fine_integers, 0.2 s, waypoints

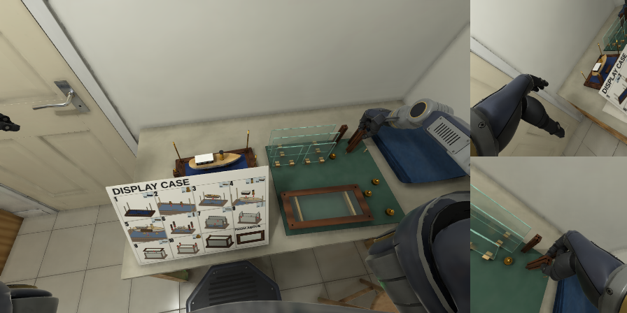R 524 -554 950, 0 -1 -100, 100 -4 0, 6, tips 15 31 124, 16 59 125, 7 44 67, -10 40 59, -21 39 54. L 381 406 1232, 18 -11 -98, -85 49 -21, 96, tips 15 12 123, 21 -106 124, 4 -106 125, -13 -107 122, -28 -104 102. Base. Head -9 56. Camera 102 -11 1542, 54 -8 -83, -15 -99 0
52351,-55380,95028,22568,21782,-42,571,1475,3081,12428,1568,5910,12520,659,4394,6716,-967,4014,5923,-2105,3944,5375,38138,40560,123163,-15084,26211,-2784,9600,1504,1200,12308,2110,-10567,12423,401,-10620,12530,-1255,-10690,12154,-2815,-10437,10222,0,0,0,-1485,9858

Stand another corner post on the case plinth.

52351,-55380,96228,22416,21928,4,0,1519,3976,12213,1688,5054,12241,659,4394,6416,-976,4100,5790,-2105,4044,5175,38148,40581,123151,-15107,26197,-2713,9600,1501,1199,12308,2112,-10567,12423,401,-10620,12530,-1257,-10690,12154,-2817,-10436,10222,0,-28,-3,-1463,9818
